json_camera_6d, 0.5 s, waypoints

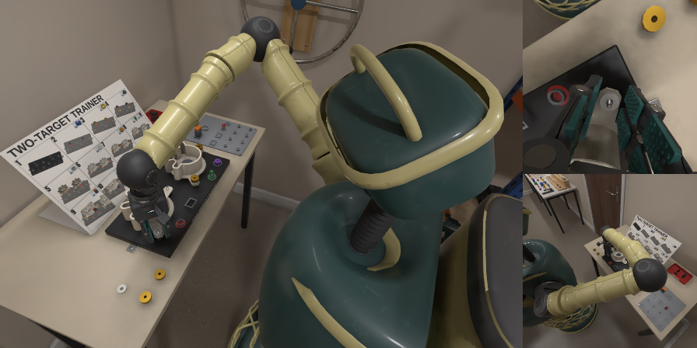R -288 154 761, -9 70 70, -89 26 -38, 31. Base. Camera 737, 9 -70 -70
{"arm": {"position": [-0.288, 0.154, 0.761], "rotation": [0.450, 0.660, -0.601, -0.888, 0.261, -0.379], "gripper": 0.031}, "base": [0.000, 0.000, 0.000]}

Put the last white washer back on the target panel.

{"arm": {"position": [-0.287, 0.145, 0.753], "rotation": [0.450, 0.661, -0.600, -0.888, 0.261, -0.379], "gripper": 0.030}, "base": [0.000, 0.000, 0.000]}
